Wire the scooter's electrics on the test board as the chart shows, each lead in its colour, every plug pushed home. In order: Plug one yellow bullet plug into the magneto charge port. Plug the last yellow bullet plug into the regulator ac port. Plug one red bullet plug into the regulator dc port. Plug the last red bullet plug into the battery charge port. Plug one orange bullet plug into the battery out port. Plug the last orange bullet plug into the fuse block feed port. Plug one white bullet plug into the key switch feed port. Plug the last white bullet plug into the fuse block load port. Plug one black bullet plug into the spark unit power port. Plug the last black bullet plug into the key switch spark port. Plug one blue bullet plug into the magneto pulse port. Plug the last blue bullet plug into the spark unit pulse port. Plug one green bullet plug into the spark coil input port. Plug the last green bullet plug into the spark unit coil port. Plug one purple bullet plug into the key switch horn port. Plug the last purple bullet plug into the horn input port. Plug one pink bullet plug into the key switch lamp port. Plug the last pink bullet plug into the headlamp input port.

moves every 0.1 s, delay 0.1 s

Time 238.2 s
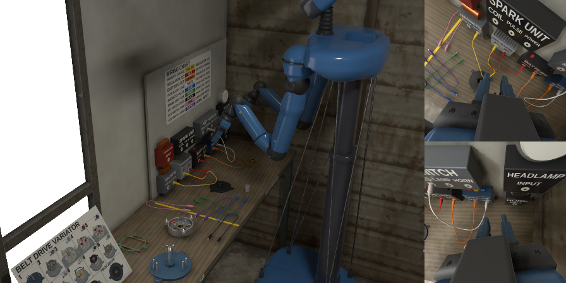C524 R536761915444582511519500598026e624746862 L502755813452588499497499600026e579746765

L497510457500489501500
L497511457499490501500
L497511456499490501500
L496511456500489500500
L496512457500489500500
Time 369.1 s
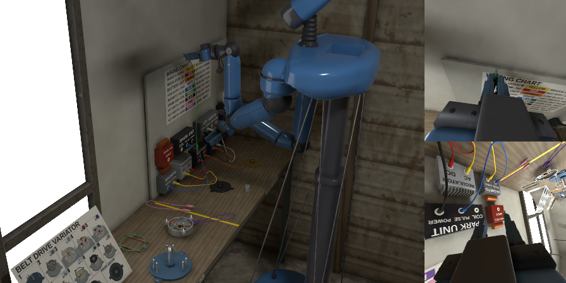C524 R495753808422550463543500410040e609748795 L470642803413526542544500590011e528706766

hold
hold
hold
hold
hold
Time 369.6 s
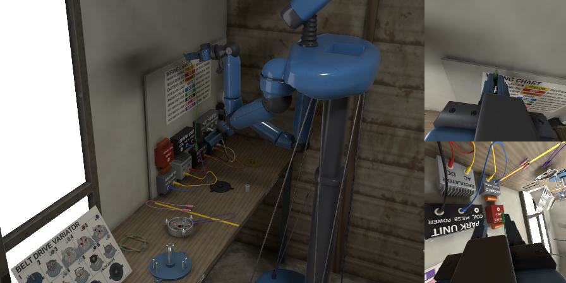C524 R495753808422550463543500410040e609748795 L470642803413526542544500590011e528706766

hold
hold
hold
hold
hold
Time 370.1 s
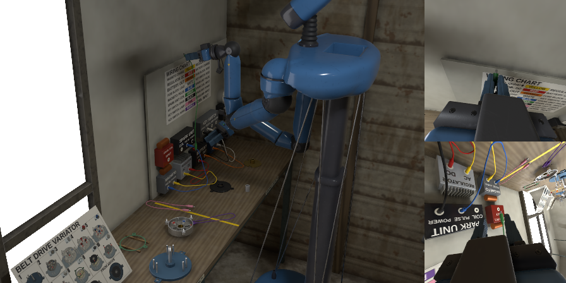C524 R495753808422550463543500410040e609748795 L470642803413526542544500590011e528706766

hold
hold
hold
hold
hold
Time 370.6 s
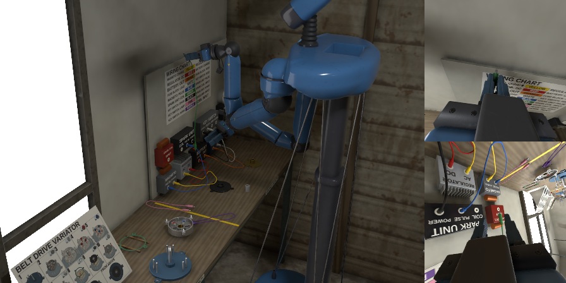C524 R495753808422550463543500410040e609748795 L470642803413526542544500590011e528706766

hold
hold
hold
hold
hold
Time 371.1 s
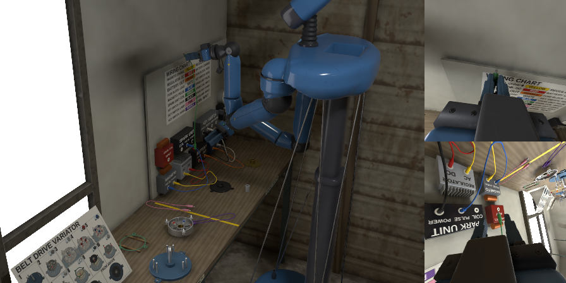C524 R495753808422550463543500410040e609748795 L470642803413526542544500590011e528706766

hold
hold
hold
hold
hold
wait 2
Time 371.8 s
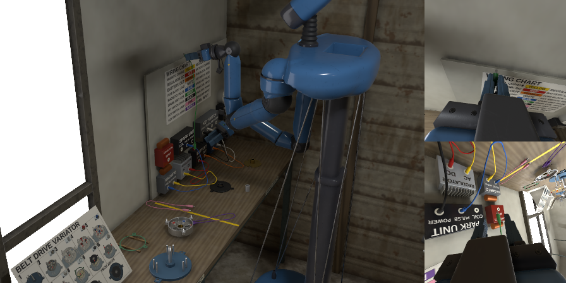C524 R495753808422550463543500410040e609748795 L470642803413526542544500590011e528706766

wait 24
R497500498500500500492
R494501496
R490501494
R486500492501500500500
R484500491
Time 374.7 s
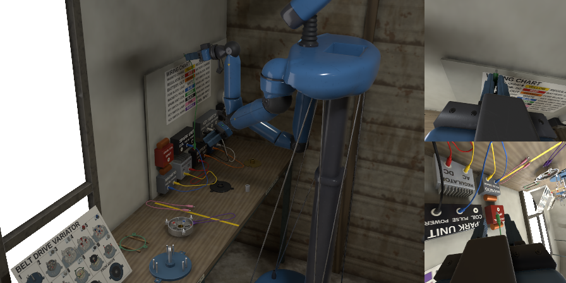C524 R491753806422550463543500410032e606748796 L471642803413526542544500590011e528706766

R484501491
R484501491501500501500
R484500491
R485500491
R488500493
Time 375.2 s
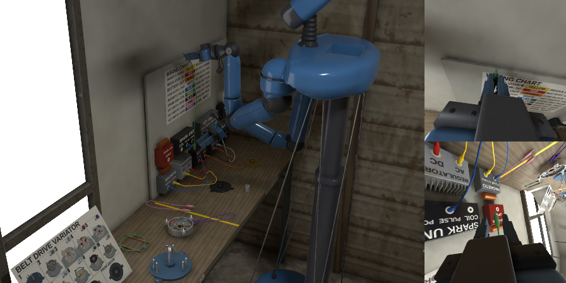C524 R482754800421550464543502410032e600747797 L471642803413526542544500590011e528706766

R491500495
R493500497
R497500498501500501500
hold
R501500500500500500500
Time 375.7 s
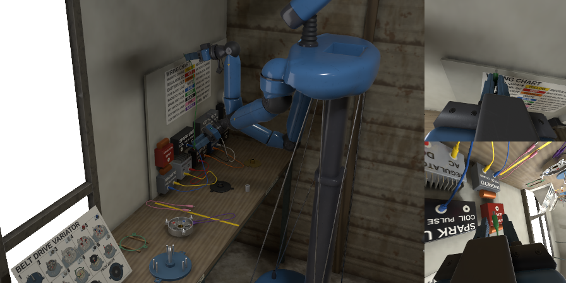C524 R478754798421550464543503410032e598747798 L470642803413526542544500590011e528706766

hold
hold
hold
R500499500500500500468
hold
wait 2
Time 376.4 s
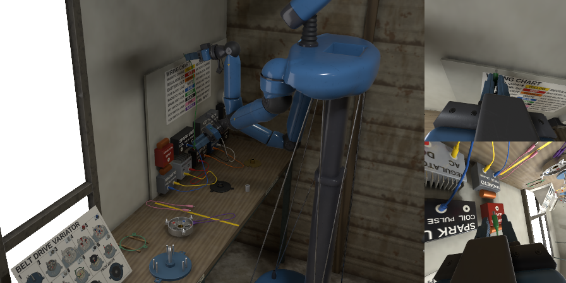C524 R478754798421550464543503410014e598747798 L470642803413526542544500590011e528706766

hold
hold
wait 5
R500500500503499500500 L500504498500500499500
R501499500507498501500 L499509495
R501497500510496501500 L498515493499500499500
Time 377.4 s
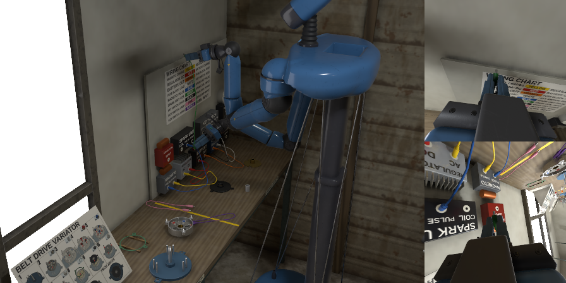C524 R478754799421551465544506410011e598747798 L470644802413527542544500590011e528707765

R501497500512495501500 L498519491499500498500
R501497500514495502500 L498521490499500497500
R501497500515494502500 L498523490499500497500
R501497501516493501500 L498524490499500497500
R501497501516493501500 L497524490498500497500
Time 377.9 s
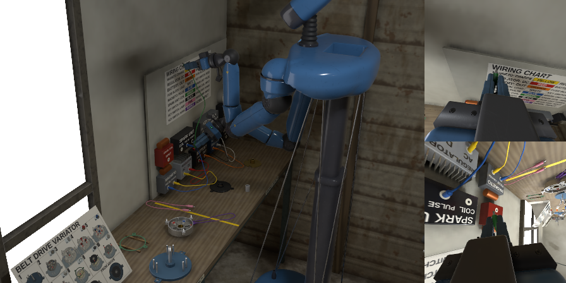C524 R479752799423557470552529420011e597747798 L469655797415531542544500590011e528716757

R500497501515493501500 L497523489498500497500
R500497501515493500500 L497523489499500497500
R501498501515493500500 L497524489499499497500
R501498500515493500500 L497524489498500496500
R500498501515492500500 L497523488498500496500
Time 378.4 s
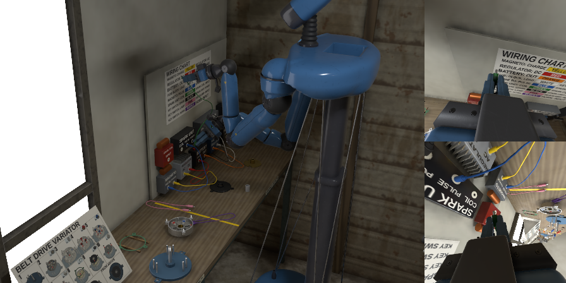C524 R479751799426563478562551440011e594747797 L468668791417537541544499590011e529724748

R500498501515492500500 L497523489498500497500
R500498501514492500500 L496524489498500497500
R500499501514492500500 L496524489498500496500
R500500501514491498500 L497524488498500496500
R501501501514491496500 L497523488498500496500
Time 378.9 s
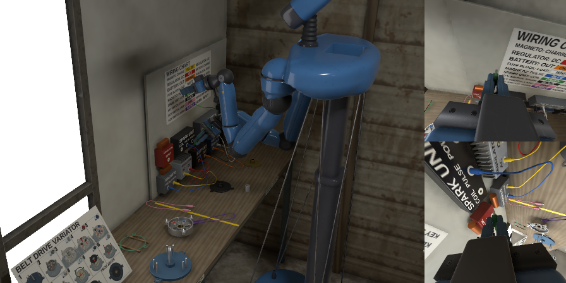C524 R479751800429569485569564467011e591746797 L465682785419544540544500590011e530731739

R500501502514491496500 L496522488498500496500
R500501502514491496500 L496522487498500495500
R500501501514491497500 L496523486498500495500
R499501501513491498500 L495522486498500495500
R498502502513491498500 L495521486497500495500
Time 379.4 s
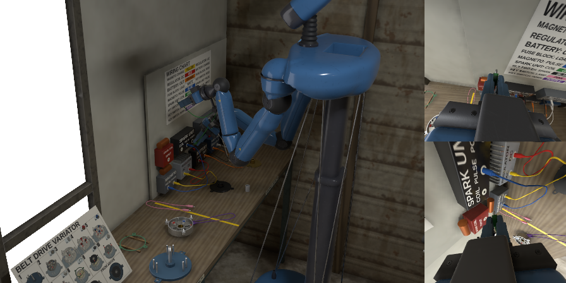C524 R479751801435576493576565497011e587745797 L463695778424552538544499590011e532736730

R498502502514490499500 L496522486497500495500
R498502502513490499500 L496522487498500495500
R498502503513490499500 L496522487498500495500
R498503503513490498500 L496522487497500495500
R498504502513490497500 L496524487497500495500
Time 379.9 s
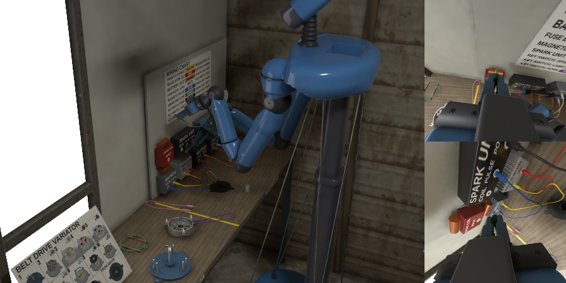C524 R478753802438578500575560528011e585744796 L461707770429561535544499590011e534740722

R498504502513490496500 L496524488497499495500
R498504503513490496500 L497524490497500495500
R498505503512490495500 L498524492497500495500
R498505503512490495500 L499525494498500495500
R498505503511489495500 L498525495498500495500
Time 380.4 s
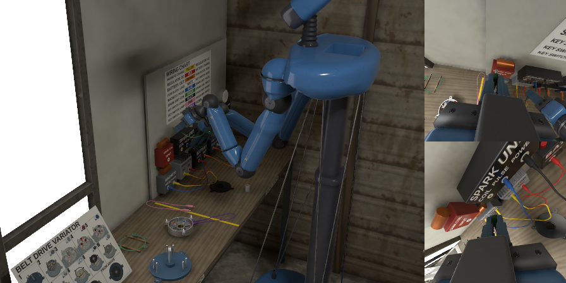C524 R477756804443582508571543556011e581743796 L459721765436570532544500590011e537742716

R499505502510488494500 L498525495498500495500
R499504502510488493500 L498525496498500496500
R499504501511489493500 L497526496497500496500
R500504502511489494500 L497526496497500496500
R500504502511489494500 L496525497498500496500
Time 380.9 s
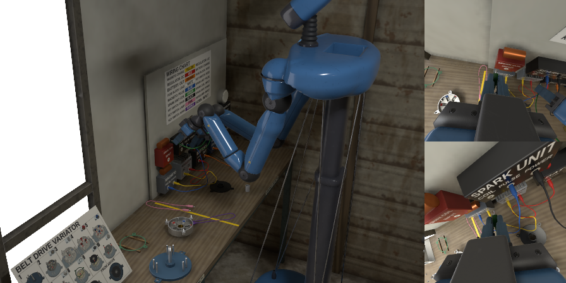C524 R476758805451586514560522577011e577742795 L457735763442576528544500590011e541744712

R498504502511489494500 L496525497498500495500
R496506503511489495500 L497525498498500495500
R492510506508492496500 L497523499498500497500
R487513508505495498500 L497519500499500497500
R486511509503497499500 L498514500499500498500
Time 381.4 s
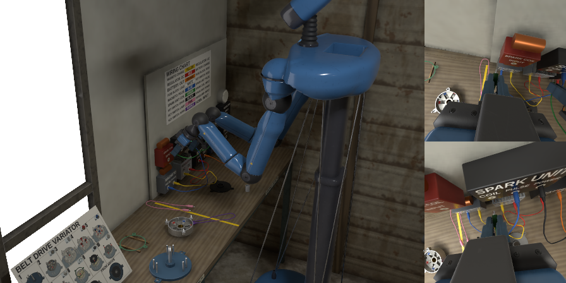C524 R473763807455587521545501589011e573740795 L455749761448582525544500590011e542745710

R488508507 L499510500499500498500
R493503503
hold
hold
hold
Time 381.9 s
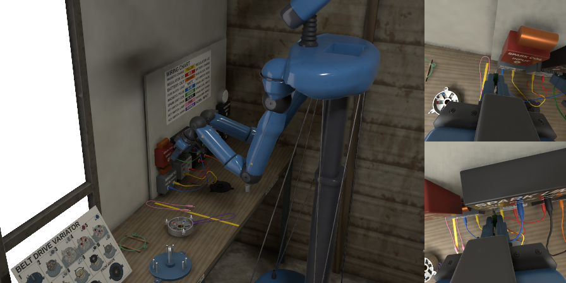C524 R468765809455587522544499590011e571739795 L455752761450583525544499590011e542745710

hold
L500500500
hold
R499500501
R498499501
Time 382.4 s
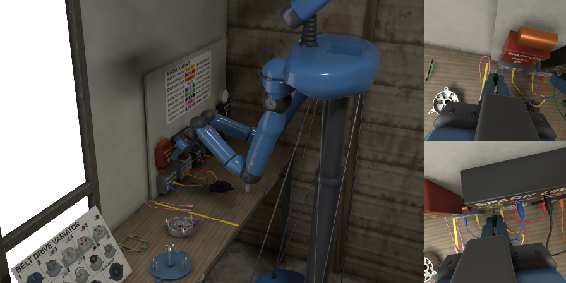C524 R468766810455587522544499590011e571739795 L455752761450583525544499590011e542745710

R498498501
R499499501
R499500501
R498499501
hold
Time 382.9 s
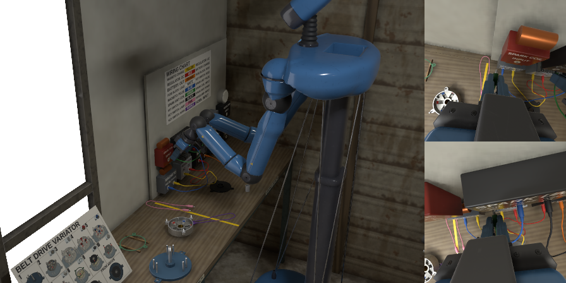C524 R467765810455587522544499590011e570739795 L455752761450583525544499590011e542745710

R499500501
R499500501
R498499500
R498499501
R498499501
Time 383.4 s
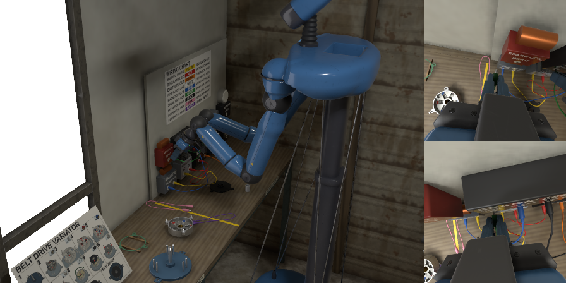C524 R467765810456587522544499590011e569738795 L455752761450583525544499590011e542745710

R498499501
R498499501
R498499502
R497499502
R497499502
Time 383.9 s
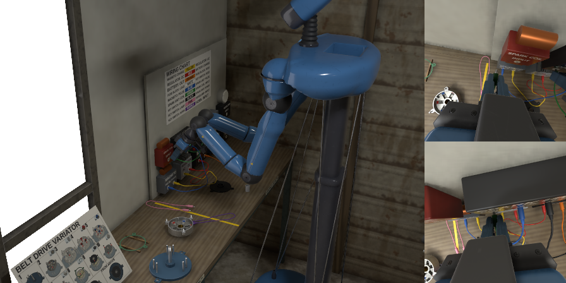C524 R466765810456587522543500590011e568738796 L455752761450583525544499590011e542745710

R497499502
R496499502
hold
R500500500
hold
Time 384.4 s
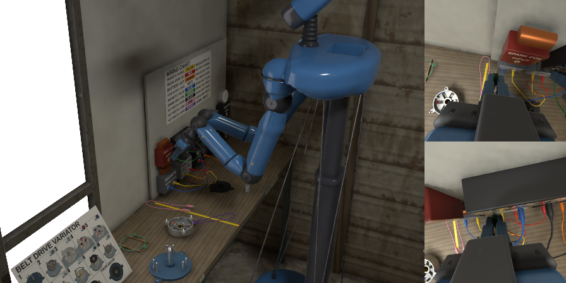C524 R466765811456587522544500590011e568738796 L455752761450583525544499590011e542745710

hold
hold
R500500501500500500500
hold
R499499501
R498499501
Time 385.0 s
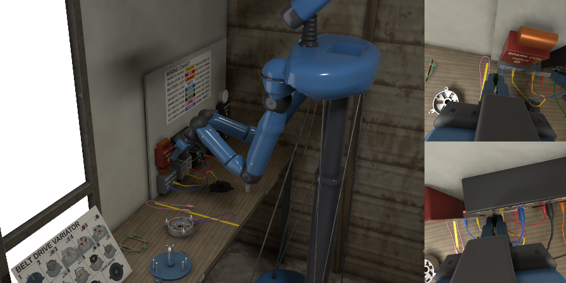C524 R466765811456587522543500590011e568738796 L455752761450583525544499590011e542745710

hold
R497499502
R496499502
R495499503
hold
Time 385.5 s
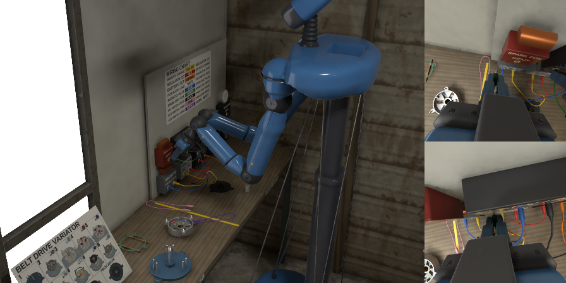C524 R466765811457587522544499590011e567737796 L455752761450583525544499590011e542745710

R494499504
R493499504
R493499504
hold
R494499504
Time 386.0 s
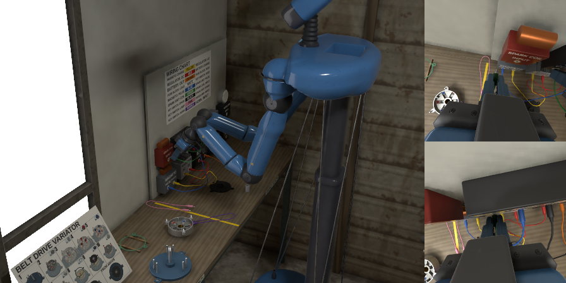C524 R465765811457588521543499590011e567737796 L455752761450583525544499590011e542745710

R494499504
R493499504
hold
hold
hold
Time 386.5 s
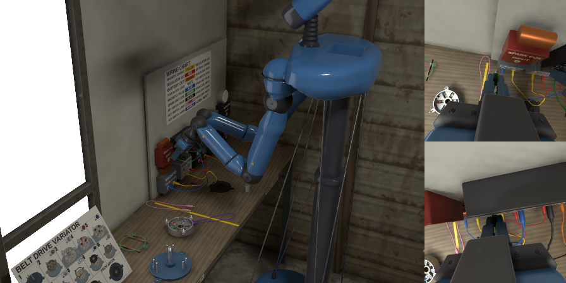C524 R465765811457588521543499590011e566737796 L456752761450583525544499590011e542745710

R495499503
R496499502
R498499501
R499499500501500502500
R501499500
